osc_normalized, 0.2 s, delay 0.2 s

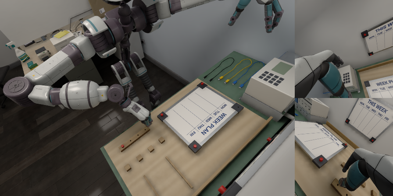R 546 -259 109, 2 2 -100, 96 28 2, 11, tips 21 36 153, 23 81 155, 9 55 92. L 720 243 520, 0 0 -100, -97 -26 0, 119, tips 22 14 152, 30 -130 154, 6 -130 154. Base. Camera 1022 -424 891, -59 27 -76, 59 79 -18

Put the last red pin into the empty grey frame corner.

[-0.009, -0.278, -0.019, 0.002, 0.016, -0.089, 0.81, 0.000, 0.000, 0.000, 0.000, 0.000, 0.000, 0.000, 0.000, 0.000, 0.000, 0.000, 0.000, 0.000, 0.000, 0.000, -1.00, 0.000, 0.000, 0.000, 0.000, 0.000, 0.000, 0.000, 0.000, 0.000, 0.000, 0.000, 0.000]
